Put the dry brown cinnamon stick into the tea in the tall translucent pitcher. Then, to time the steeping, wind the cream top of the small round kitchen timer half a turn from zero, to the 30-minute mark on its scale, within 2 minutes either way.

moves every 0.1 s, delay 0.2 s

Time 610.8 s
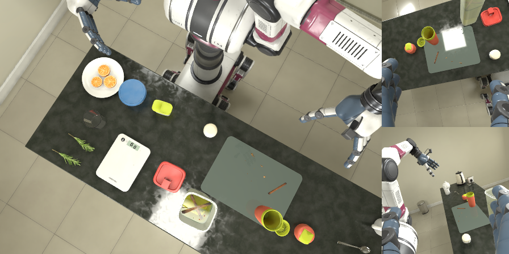C581 R451651339580507440440523423126t500425645i523574647m500574647r477574647e386686441 L586663268482590460432517571126t500576645i523426647m500426647r477426647e545632347

hold
R500503499 L500503499e507499507
R499511498e502504503 L499511498e510505510
R499520498e503510504 L499520498e502516502
R498525498501500499500e501516503 L498525498501500499500e492524492
R498527497e500519502 L498526498e487526487
R499523499e500518502 L499523499e486526485
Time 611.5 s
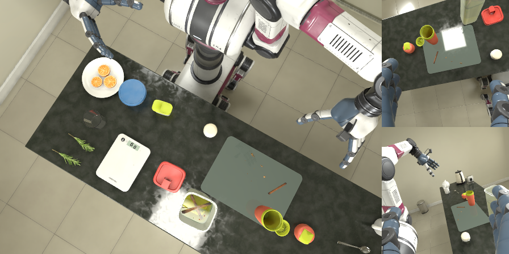C581 R450661338580507440441524423126t500425645i523574647m500574647r477574647e387690442 L586673267482590461432517571126t500576645i523426647m500426647r477426647e545638348

R502516503e500517501 L502517502e488525486
R503508504499500501500e501511502 L503508504499500501500e493518490
R502501503e502502503 L501501503
L501499502
hold
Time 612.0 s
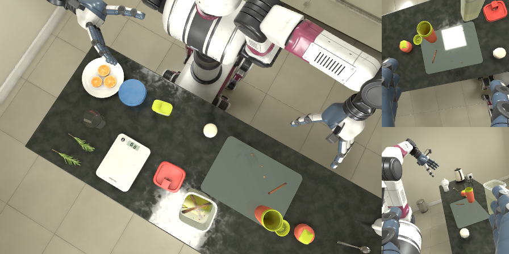C581 R451666339580507440440523423126t500425645i523574647m500574647r477574647e387697444 L586678268482590460432517571126t500576645i523426647m500426647r477426647e540648342

hold
hold
Li500498499r500498499
Li500490495r500490495
Li500486493r500486493
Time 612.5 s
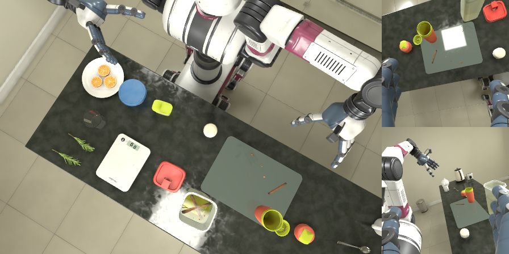C581 R451666339580507440440523423126t500425645i523574647m500574647r477574647e387696444 L586678268482590460432517571126t500576645i523426646m500426647r477426646e540648342

Li500480489r500480489
Li500485491r500485491
Li500487491r500487491
Li500491492r500491492
L500500500
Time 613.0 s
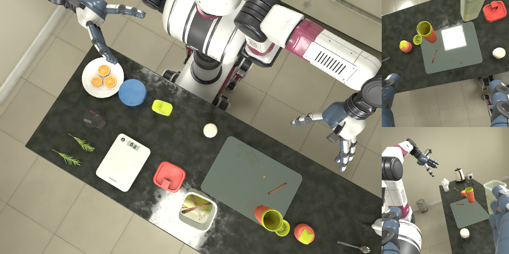C581 R451666339580507440440523423126t500425645i523574647m500574647r477574647e387696444 L586678268482590460432517571126t500576645i523403634m500426647r477403634e540648342

Lt500499500i500496497m500501500r500496497
L501509495499502503500t500491500m500509500e501502493
L504522488497506507500t500488500m500512500e505503481
L507536480495509511500t500489500m500511500e510505469
L509546476494511514500t500491499m500511499e515507459
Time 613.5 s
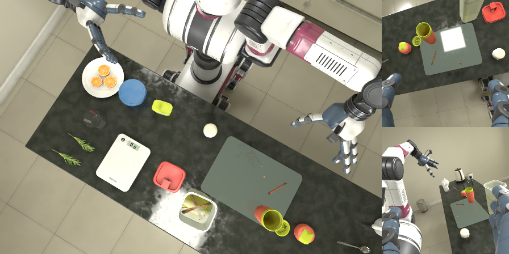C581 R451666339580507440440523423126t500425645i523574647m500574647r477574647e387697444 L587682265476588460434515573117t500569646i523397629m500434647r477397629e541648338

L511551474494511514500t500492500m500511500e520511453
L512553474494510512500t500493500m500511500e529510459
L512555475494509510500t500494500m500512500e535508467
L513554477495507508500t500493499m500512496e536509471
R500500501 L514554479496505505500t500493499m500512492e534513471
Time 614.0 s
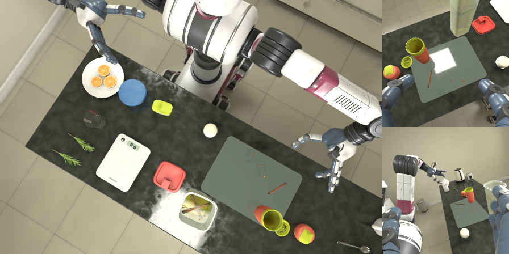C581 R451666339580507440440523423126t500425645i523574647m500574647r477574647e387697444 L592712251447574458448510585087t500557646i523397629m500452647r477397629e555653317

L513555480497503503500t500492499m500513485e530517471
L513555481498502500500t500491499m500512487e526519472
L515555483498500498500t500491496m500511492e522522472
L514555484499499497500t500490492m500510497e518524473
L512556484499499496500t500490489e516525475
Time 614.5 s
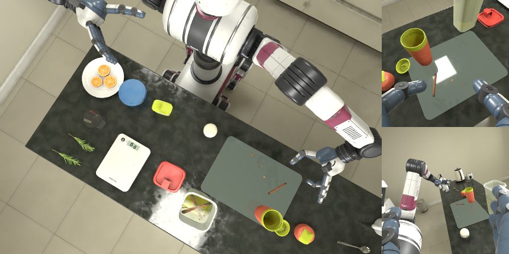C581 R451666339580507440440523423126t500425645i523574647m500574647r477574647e387697444 L600742240443570458451512586056t500545643i523397629m500472631r477397629e571663301

L508557484499499496500t500487487m500505499e515527476
L505557484499498497500t500489491m500505500e516527478
L501555485t500492495m500504500e519526482
L498551487500499498500t500494498e515525484
L495543489t500495500e508523486
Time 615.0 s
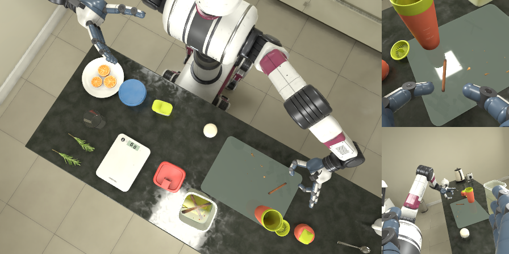C581 R451666339580507440440523423126t500425645i523574647m500574647r477574647e387697444 L603770233446572456451515586033t500530629i523397629m500479631r477397629e581677289

L493534491e504519489
L495521494499499499500t500495499i500501501m500505498r500501501
L498508498t500496500i500500499m500501500r500500499
Lt500498500
Lt500497499i500501501m500504498r500501501
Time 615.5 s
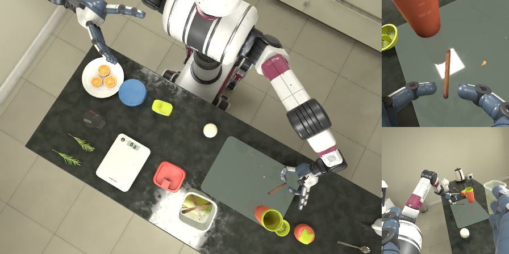C581 R451666339580507440440523423126t500425645i523574647m500574647r477574647e387697444 L601785229448573456450516585023t500523629i523399630m500483630r477399630e584686284

Lt500498500i500498498m500499500r500498498
L499501499i500496496r500496496
L498502499i500497497r500497497
L498504498i500496496m500498501r500496496
L499504498500501500500i500497498r500497498
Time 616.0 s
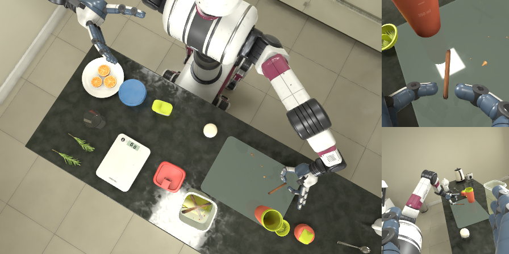C581 R451666339580507440440523423126t500425645i523574647m500574647r477574647e387697444 L600785229448573455450516585021t500521629i523400632m500482630r477400632e584686284

L499504499
L498504499i500497497r500497497
L497504499
L498504499i500499499r500499499
L499504499
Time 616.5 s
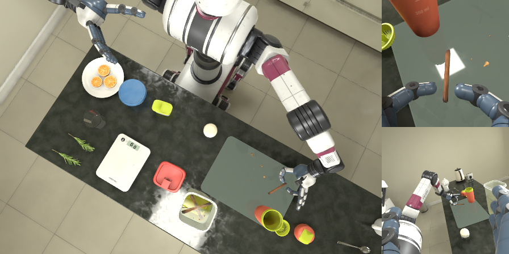C581 R451666339580507440440523423126t500425645i523574647m500574647r477574647e387697444 L599787228447573456451516586022t500521629i523398629m500481630r477398629e584687283

L500505499
L500505499
L500505500
L500506500
L500506499
